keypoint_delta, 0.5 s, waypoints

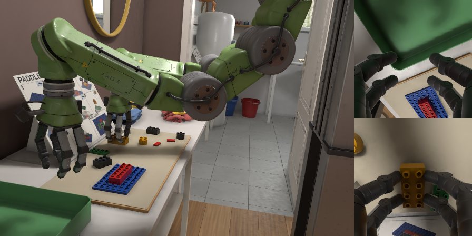R -176 376 1082, 0 100 0, -24 0 -97, 25, tips 18 -21 146, 18 20 145, -18 20 145, -18 -21 146. L -226 297 656, 0 100 0, -76 0 65, 42, tips 18 29 147, 18 -29 147, -18 -29 146, -18 29 147. Base. Camera 433, 2 26 96, 100 -6 0

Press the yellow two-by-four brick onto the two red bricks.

R528478331496500485504500513t500524489i500464480m500464480r500536480 L500500499504500498497500504t500500500i500500500m500500500r500500500 B500500500
